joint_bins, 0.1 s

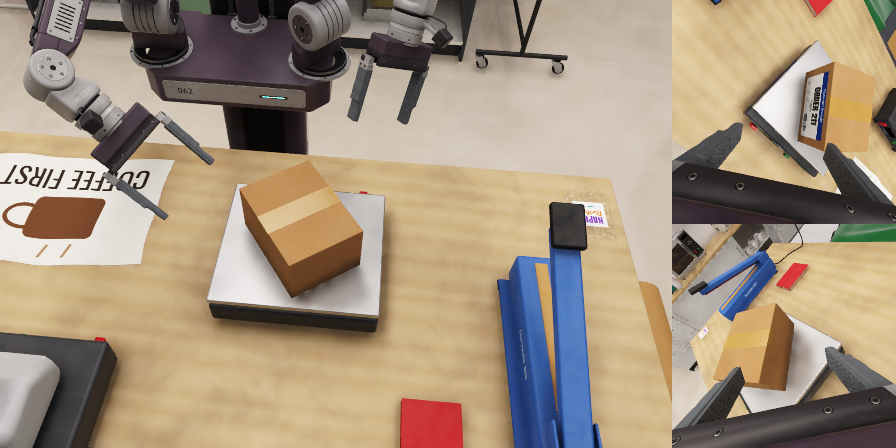R joints 0 35 77 54 65 -69, 550 6 263, 20 73 -65, 77 -53 -35, 110. L joints 49 -4 116 30 63 -29, 340 332 266, 42 -20 -89, 45 -80 40, 110. Torso joints 671. Camera 1172 304 1003, -61 -4 -79, -9 100 2

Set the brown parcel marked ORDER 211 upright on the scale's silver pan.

done
